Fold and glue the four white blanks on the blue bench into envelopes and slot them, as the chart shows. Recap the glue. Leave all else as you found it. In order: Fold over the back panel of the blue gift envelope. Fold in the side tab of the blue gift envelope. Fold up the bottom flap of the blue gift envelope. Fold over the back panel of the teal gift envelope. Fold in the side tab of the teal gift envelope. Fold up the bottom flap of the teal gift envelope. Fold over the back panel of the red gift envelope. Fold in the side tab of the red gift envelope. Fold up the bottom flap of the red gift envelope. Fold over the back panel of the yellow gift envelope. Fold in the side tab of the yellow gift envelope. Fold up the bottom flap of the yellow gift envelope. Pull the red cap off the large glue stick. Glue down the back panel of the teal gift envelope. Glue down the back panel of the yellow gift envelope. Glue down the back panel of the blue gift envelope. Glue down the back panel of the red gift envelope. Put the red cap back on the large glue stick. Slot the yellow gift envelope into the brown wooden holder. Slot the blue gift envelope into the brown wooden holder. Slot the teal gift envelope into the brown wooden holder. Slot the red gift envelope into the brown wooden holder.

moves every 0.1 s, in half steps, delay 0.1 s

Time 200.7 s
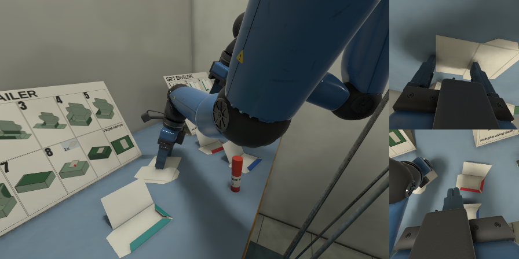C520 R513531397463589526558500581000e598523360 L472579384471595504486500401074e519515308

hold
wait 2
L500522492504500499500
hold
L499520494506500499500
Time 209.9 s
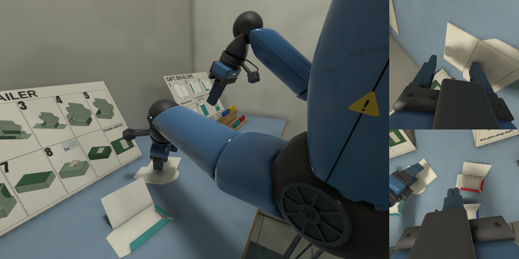C520 R513531398463589526558500581000e598523360 L471573380479578559488558420070e529523280

hold
hold
L502526500482500501509
L502530509465500503500
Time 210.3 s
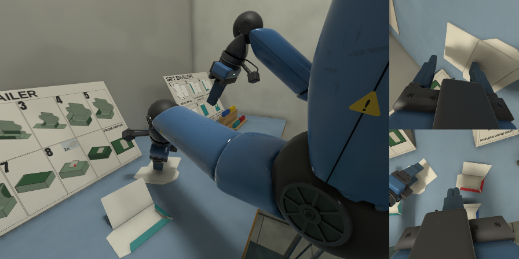C520 R513531397463589526558500581000e598523360 L471573380478580556488555417070e528523281

L502534509458500504500
L502534509460500505500
L502538502460500505500
L502538502463502503500
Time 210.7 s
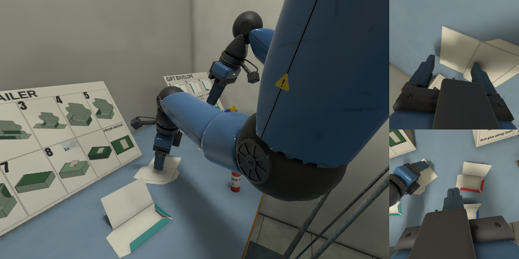C520 R513531397463589526558500581000e598523360 L472576383474592529487526404077e522520295

L502536498465502503500
L503536496469500502500
L501536492477500502500
L500538488485500501500
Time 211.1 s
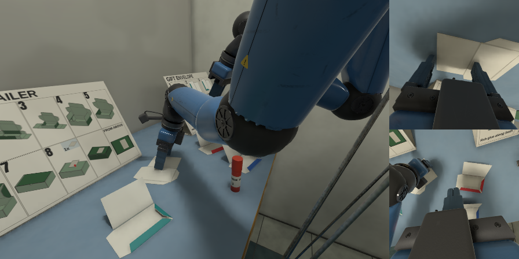C520 R513531397463589526558500581000e598523360 L472579384470595506486502401078e519516307

L501542486488500500500
L499546482488500498500
hold
hold
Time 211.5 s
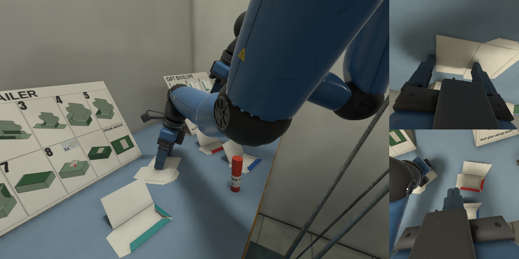C520 R513531397463589526558500581000e598523360 L472579383470595504486500401079e519515309

hold
hold
L501548484488500500494
L501548486
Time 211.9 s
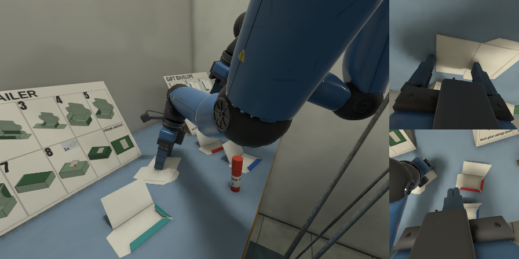C520 R513531397463589526558500581000e598523360 L472579383470595504486500401079e519515308

hold
L501548484488500498504
hold
hold
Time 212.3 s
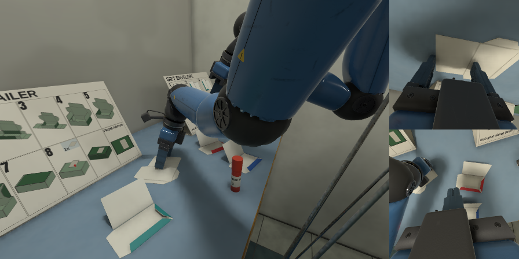C520 R513531397463589526558500581000e598523360 L472579384469595504486500401075e519515309

hold
L501548484
L501548484486500497500
hold
hold
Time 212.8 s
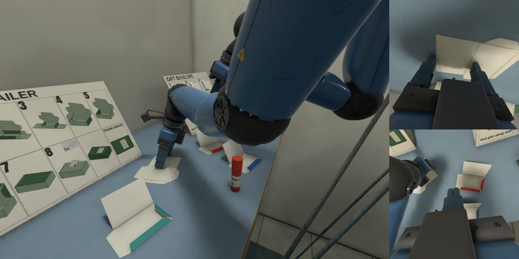C520 R513531397463589526558500581000e598523360 L472579384470595504486500401074e519515309

L500532488499500496500
L500520492511500494500
L500512492526498493500
L500508492536500495500
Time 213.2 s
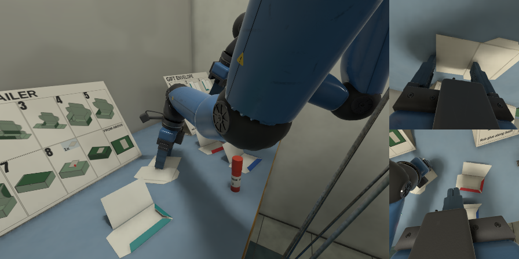C520 R513532398463589526558500581000e598523360 L472579384472596508486504401073e519516307

L501506492540500493500
L501506492540500493500
L502506490540500493500
L500506488538500493500
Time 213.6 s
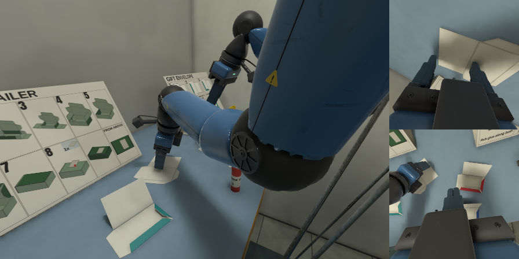C520 R513531397463589526558500581000e598523360 L472575383476589538486536408071e524521291

L499508484538500491500
L499508482536498493500
L499512485523498496500
hold
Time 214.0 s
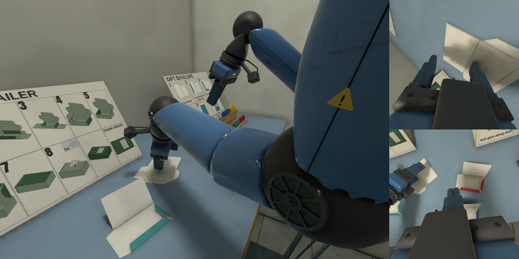C520 R513531397463589526558500581000e598523360 L471573381479578559488558419070e528523281

hold
hold
L502526498482500501508
L503530505465500503500
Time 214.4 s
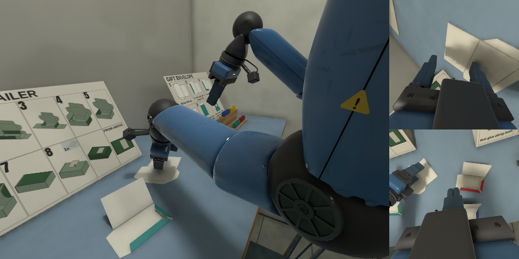C520 R513531398463589526558500581000e598523360 L471573381479578558488557419069e528523280

L503532507460500505500
L503534507461500503500
L502542500461500503500
L502544498463500503500
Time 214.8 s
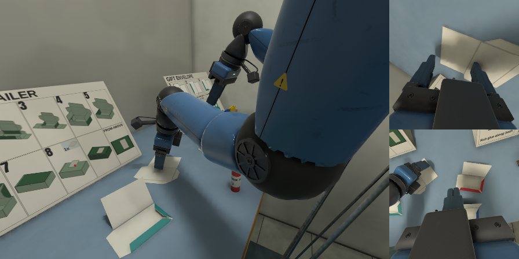C520 R513531397463589526558500581000e598523360 L472576384474592530487527405076e522520295

L501550494467500504500
L502552490471502503500
L502548490484502499500
hold
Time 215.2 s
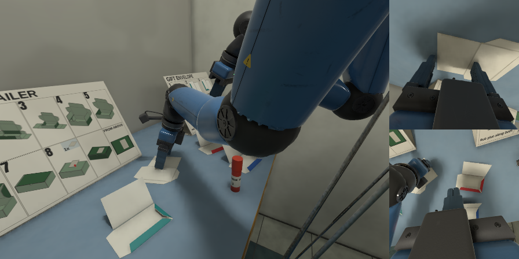C520 R513531397463589526558500581000e598523360 L472579384470595509486505401076e519516306

L500540488
L500540488
hold
L502536490500502498500
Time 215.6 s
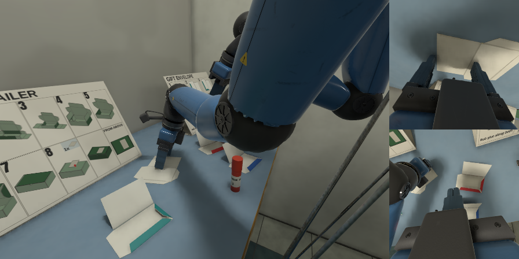C520 R513531397463589526558500581000e598523360 L472579384471595509486505401076e519516306

L503532493496502497500
L503528494496502497500
L505524497498502498500
hold
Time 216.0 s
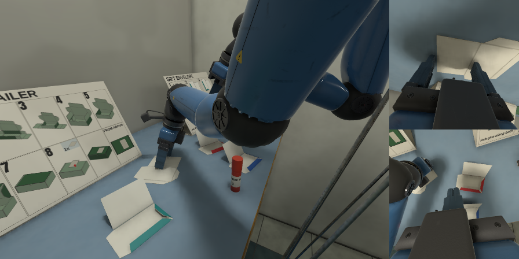C520 R513531397463589526558500581000e598523360 L472579384470595505485500401077e519515308

hold
L503524496500502498500
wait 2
L503524493503504496495
L504524491
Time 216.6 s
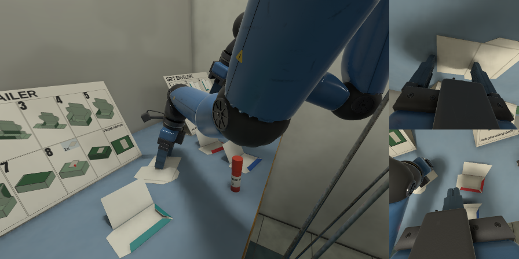C520 R513531397463589526558500581000e598523360 L472579384470595505484500401077e519515308

hold
L504522491503502496505
hold
hold
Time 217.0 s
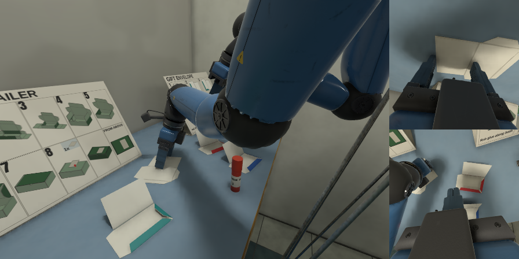C520 R513531397463589526558500581000e598523360 L472579384471595506482501402074e519516307

hold
L503520493511500496500
L503516493519500496500
L503514493528500493500
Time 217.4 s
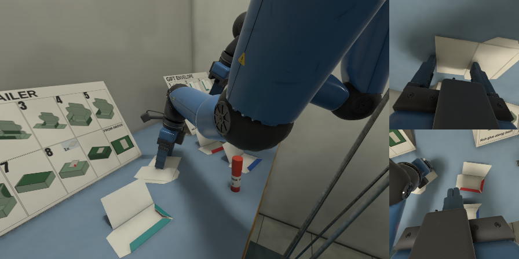C520 R513531397463589526558500581000e598523360 L472578384471595510482505402074e520517304

L504512491534500492500
L501510492538498491500
L501510492538498491500
L502512490540500491500
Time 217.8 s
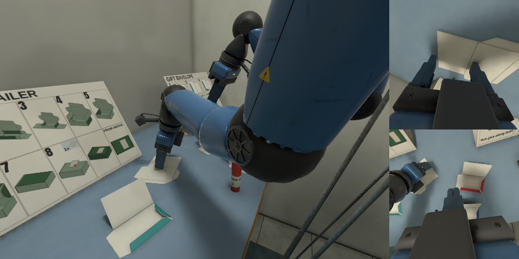C520 R513531397463589526558500581000e598523360 L472576383475591532483529406071e523521292

L502512488540500491500
L501514486536500493500
L501516486532498492500
L502520488520498494500
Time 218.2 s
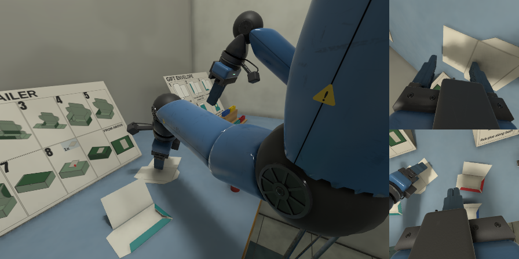C520 R513531397463589526558500581000e598523360 L472573381479580557483554418070e528523281

hold
L503526494
hold
L503526496496500497508
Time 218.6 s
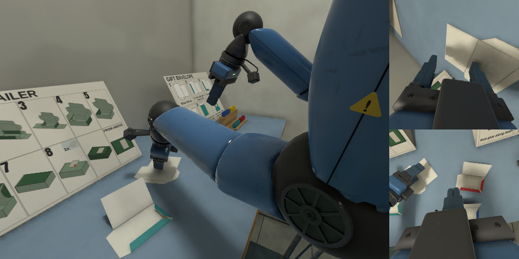C520 R513531397463589526558500581000e598523360 L472573381479576561484559421069e529523280

L504530501484500499500
L505534507473500501500
L506536509467500502500
L505540505463500501500
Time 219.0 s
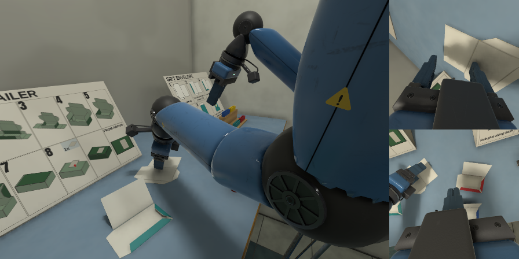C520 R513531397463589526558500581000e598523360 L472574382477583551484548414075e526522286

L505540505463500501500
L506540503465500502500
L504538501467500502500
L505538497469500502500
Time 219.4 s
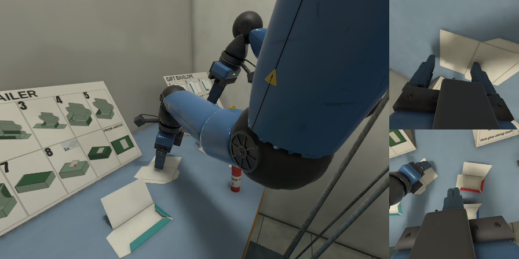C520 R513531397463589526558500581000e598523360 L472577384473593525483521404076e521519299

L503534494471500501500
L503532494478498500500
L503528494488498498500
hold
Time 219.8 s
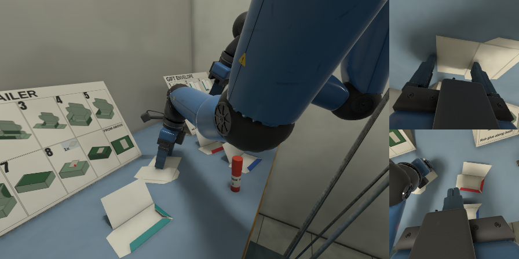C520 R513531397463589526558500581000e598523360 L472579384470595506483501401077e519515308

hold
hold
L501524492500498498495
L502524490
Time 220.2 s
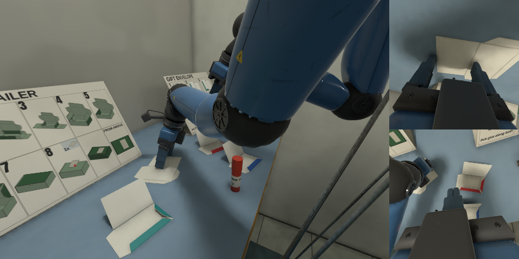C520 R513531397463589526558500581000e598523360 L472579385470595505483500401077e519515308

hold
L501524492
hold
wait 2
L501522492503498496500
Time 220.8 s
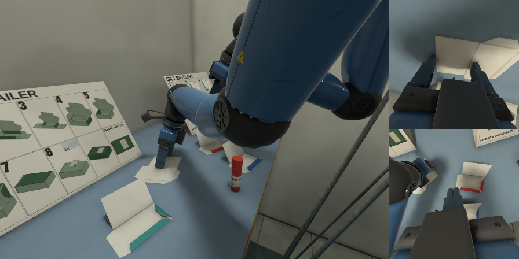C520 R513531397463589526558500581000e598523360 L472579384470595505484500401074e519515308

hold
L501522494505498497500
hold
L501522494505500497500
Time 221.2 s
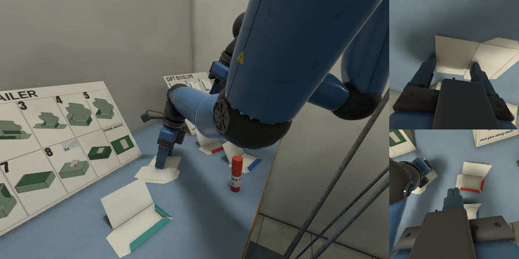C520 R513531397463589526558500581000e598523360 L472579384471595506484502401074e519515308

L501522494507500497500
hold
L501522494507500497500
L501522494507500497500
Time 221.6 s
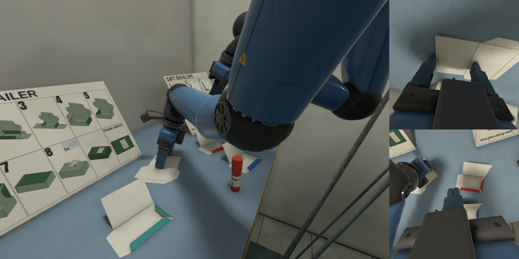C520 R513531397463589526558500581000e598523360 L472579384471595508484504401074e519516306

L501522494507500497500
hold
hold
L501522494507500497500
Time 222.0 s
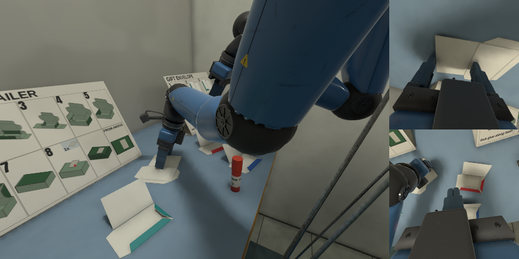C520 R513531397463589526558500581000e598523360 L472578384471595510484505401074e520516305

hold
L501522494509500496500
L501520494511500496500
L501520494511500496500
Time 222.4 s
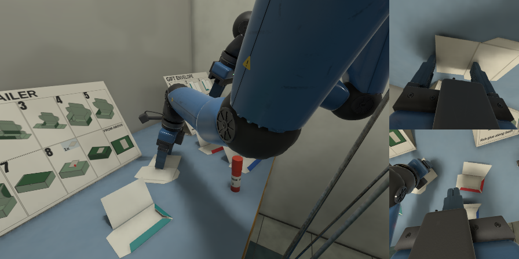C520 R513531397463589526558500581000e598523360 L472578384472595514484510402074e520517303

L503520494511500496500
L503520494513500496500
L503518494513500496500
L501518494513500496500
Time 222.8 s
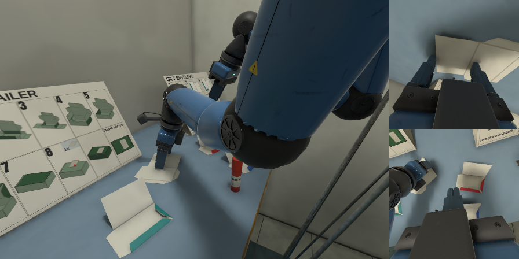C520 R513531397463589526558500581000e598523360 L472577384473594521484517403074e521518300

L501520494513500496500
hold
hold
hold
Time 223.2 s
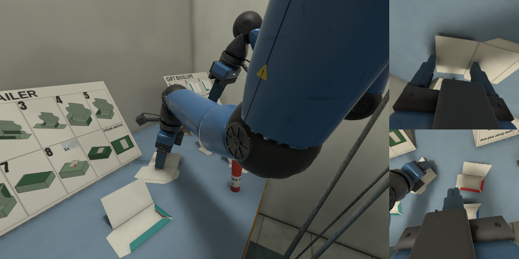C520 R513531397463589526558500581000e598523360 L472577384473593525484521404073e522519298

L503520494509500496500
L503518494513500494500
L501518494515500495500
L501518494517500495500
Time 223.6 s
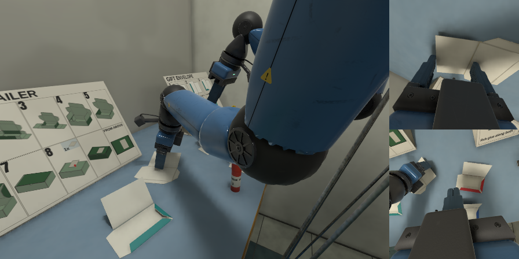C520 R513531397463589526558500581000e598523360 L472576384475592531484527405073e522520295

L501518494519500496500
L501518494519500496500
L501516494519500496500
L501516492522500494500
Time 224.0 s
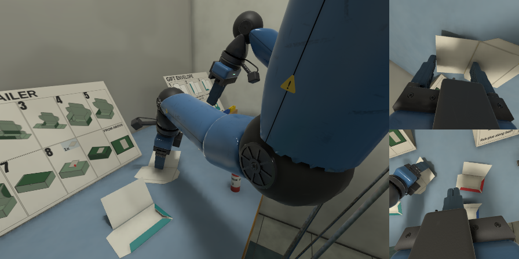C520 R513531397463589526558500581000e598523360 L472575383476587542485540409073e524521289

L501516492523500494500
L501516492522498494500
L501518492522498494500
L501518492521500496500
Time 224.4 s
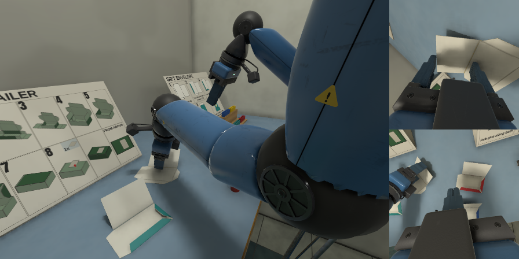C520 R513531397463589526558500581000e598523360 L472573382478580556486554417071e527523282

L501520494513500496500
L503522496
L504516499
L504506501
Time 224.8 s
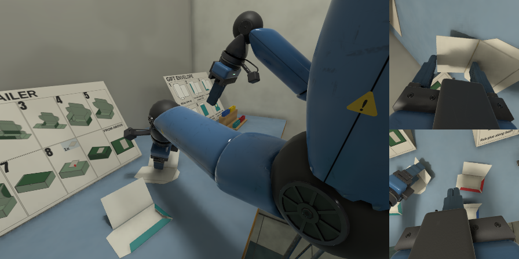C520 R513531397463589526558500581000e598523360 L472573381479577561486559420071e529523280

L504496503
L504486503
L504486503
hold
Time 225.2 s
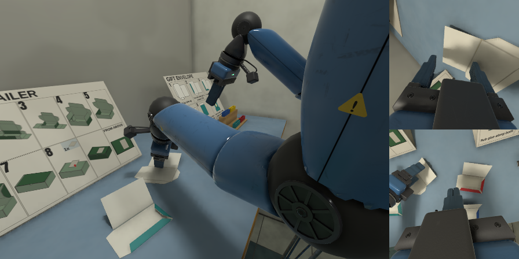C520 R513531397463589526558500581000e598523360 L472571382479577560487559420072e529523280

L500498500
hold
L500500502500500500508
L501498504
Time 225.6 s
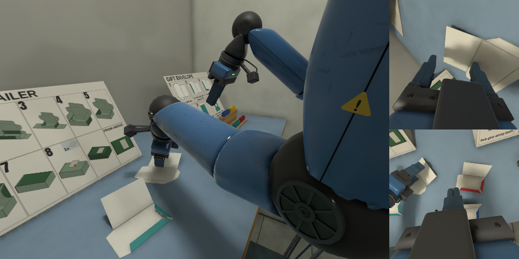C520 R513531397463589526558500581000e598523360 L472571382480577560487559420072e529523280

L501498506496500499500
L500502502475500501500
L496508499454498506500
L497514506443498510500
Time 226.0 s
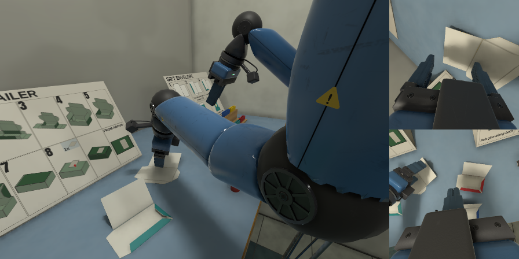C520 R513531397463589526558500581000e598523360 L472571382478586546487544411080e525522287

L500516512442500507500
L500520512447502488500
L500522508455504467500
L499522506461504460500
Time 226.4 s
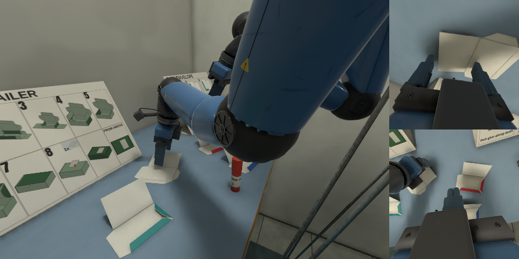C520 R513531398463589526558500581000e598523360 L472576385486599509486507401080e516515308

L499514504471502470500
L500504500488500486500
hold
L502500498500500500500
